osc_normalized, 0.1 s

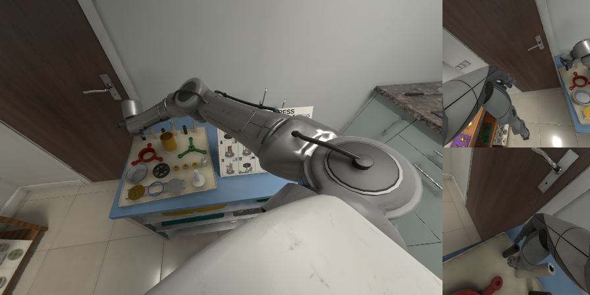R 852 -11 60, 0 0 -100, 100 7 0, 21, tips 14 24 134, 16 76 136, 7 47 80, -11 43 72. L 583 315 464, 0 0 -100, -100 0 0, 104, tips 9 10 133, 25 -112 135, 7 -113 135, -11 -113 131. Base. Head -35 50. Camera 120 -42 641, 52 -37 -77, -57 -82 0

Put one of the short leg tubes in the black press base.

[-0.002, -0.001, 0.000, 0.000, 0.000, 0.000, 0.69, 0.004, 0.019, 0.000, 0.001, -0.023, 0.000, 0.000, 0.000, 0.000, 0.000, 0.000, 0.000, 0.000, 0.000, 0.000, 0.000, 0.000, 0.000, -1.00, 0.000, 0.000, 0.000, 0.000, 0.000, 0.000, 0.000, 0.000, 0.000, 0.000, 0.000, 0.000, 0.000, 0.000, 0.000, 0.000, 0.000]
